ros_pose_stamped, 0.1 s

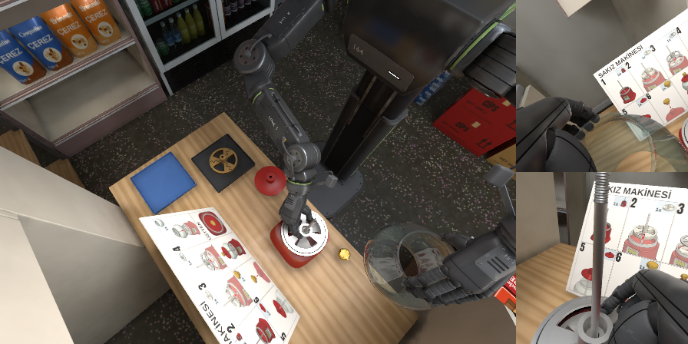R 514 184 1008, -7 59 -80, 99 12 0, 17, tips 13 19 104, 14 58 105, 6 37 53, -9 36 47, -18 35 43. L 452 354 1237, 1 -14 -99, -100 -8 0, 81, tips 12 14 102, 18 -94 101, 4 -93 105, -11 -89 103, -24 -87 87. Base. Camera 682 199 1667, -25 -31 -92, -77 64 -1
right_pose: {position: {x: 0.5136, y: 0.1842, z: 1.0084}, orientation: {x: -0.629, y: -0.711, z: -0.210, w: 0.233}}
right_gripper: {position: 0.0166}
right_thumb: {thumb_x: 0.0134, thumb_y: 0.0186, thumb_z: 0.1043}
right_index: {index_x: 0.0138, index_y: 0.0582, index_z: 0.1054}
right_middle: {middle_x: 0.0057, middle_y: 0.0374, middle_z: 0.0531}
right_ring: {ring_x: -0.0089, ring_y: 0.0360, ring_z: 0.0468}
right_little: {little_x: -0.0185, little_y: 0.0350, little_z: 0.0426}
left_pose: {position: {x: 0.4521, y: 0.3540, z: 1.2373}, orientation: {x: 0.732, y: -0.678, z: 0.049, w: 0.048}}
left_gripper: {position: 0.0806}
left_thumb: {thumb_x: 0.0119, thumb_y: 0.0140, thumb_z: 0.1018}
left_index: {index_x: 0.0181, index_y: -0.0936, index_z: 0.1012}
left_middle: {middle_x: 0.0040, middle_y: -0.0931, middle_z: 0.1052}
left_ring: {ring_x: -0.0106, ring_y: -0.0891, ring_z: 0.1027}
left_little: {little_x: -0.0240, little_y: -0.0866, little_z: 0.0865}
base: {forward: 0.0000, left: 0.0000, turn_left: 0.000}

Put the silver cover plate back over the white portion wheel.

right_pose: {position: {x: 0.5135, y: 0.1839, z: 1.0020}, orientation: {x: -0.629, y: -0.711, z: -0.210, w: 0.233}}
right_gripper: {position: 0.0013}
right_thumb: {thumb_x: 0.0153, thumb_y: 0.0388, thumb_z: 0.0988}
right_index: {index_x: 0.0151, index_y: 0.0382, index_z: 0.0993}
right_middle: {middle_x: 0.0057, middle_y: 0.0375, middle_z: 0.0531}
right_ring: {ring_x: -0.0091, ring_y: 0.0362, ring_z: 0.0465}
right_little: {little_x: -0.0181, little_y: 0.0350, little_z: 0.0426}
left_pose: {position: {x: 0.4519, y: 0.3538, z: 1.2380}, orientation: {x: 0.732, y: -0.678, z: 0.049, w: 0.048}}
left_gripper: {position: 0.0796}
left_thumb: {thumb_x: 0.0085, thumb_y: -0.0032, thumb_z: 0.1050}
left_index: {index_x: 0.0180, index_y: -0.0806, index_z: 0.1046}
left_middle: {middle_x: 0.0043, middle_y: -0.0781, middle_z: 0.1072}
left_ring: {ring_x: -0.0089, ring_y: -0.0828, ring_z: 0.1038}
left_little: {little_x: -0.0240, little_y: -0.0868, little_z: 0.0868}
base: {forward: 0.0000, left: 0.0002, turn_left: 0.000}
